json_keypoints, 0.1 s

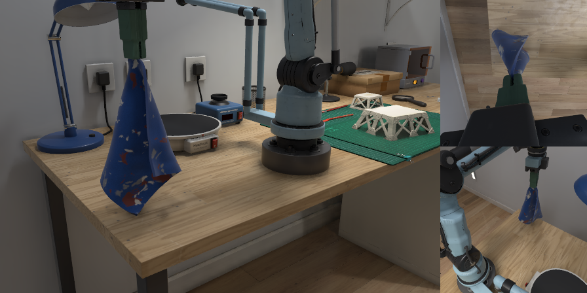R 388 -9 1028, -1 0 -100, -98 -22 1, 3. Camera 674 582 1084, -58 -75 -32, -79 61 0
{"arm": {"points": [388.8, -9.0, 1147.6, 399.1, -6.4, 1027.5, 376.9, -11.3, 1027.6]}}

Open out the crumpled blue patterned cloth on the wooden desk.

{"arm": {"points": [388.9, -8.9, 1147.7, 398.1, -6.6, 1027.6, 378.0, -11.0, 1027.7]}}
